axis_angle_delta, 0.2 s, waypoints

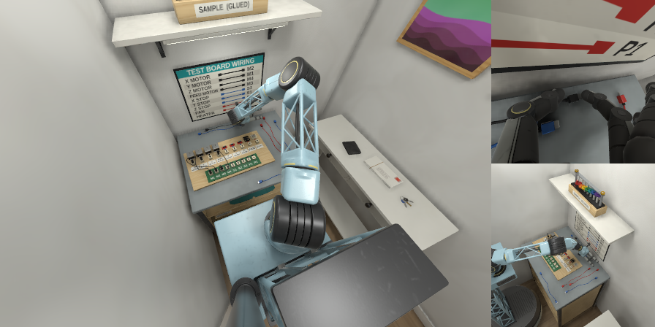R 908 -179 31, 58 -46 -67, -33 -89 32, 29, tips 0 -27 176, 30 124 157, 0 25 178, -30 124 157. Base. Camera 5 177 901, 50 -20 -84, -37 -93 0

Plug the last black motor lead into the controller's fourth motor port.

position: -0.9 -0.5 0.0; rotation: 0.19 -0.06 -0.98 2.9; gripper: 3.0; thumb: 0.0 0.0 0.0; index: 0.0 -0.1 0.1; middle: 0.0 0.1 0.0; ring: 0.0 0.0 0.0
base: 0.0 0.0 0.0
